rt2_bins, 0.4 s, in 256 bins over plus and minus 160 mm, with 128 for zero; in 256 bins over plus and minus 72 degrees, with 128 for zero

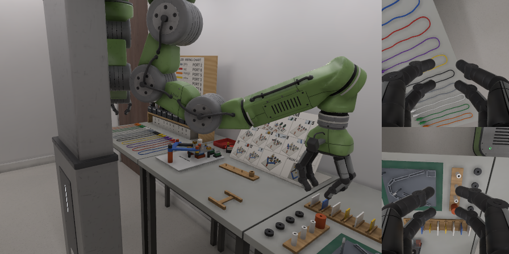R 275 -525 193, 1 1 -100, -6 100 1, 30, tips 19 -23 147, 18 23 147, -18 23 146, -18 -23 146. L 236 549 195, 0 0 -100, -91 42 0, 30, tips 18 23 147, 18 -23 147, -18 -23 146, -18 23 147. Base. Camera -314 -778 480, 59 76 -25, 79 -61 2

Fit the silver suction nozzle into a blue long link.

0 104 114 129 128 128 119 195 128 128 128 128 128 128 128 128 128 128 128 128 128 128 128 128 128 128 195 128 128 128 128 128 128 128 128 128 128 128 128 128 128 128
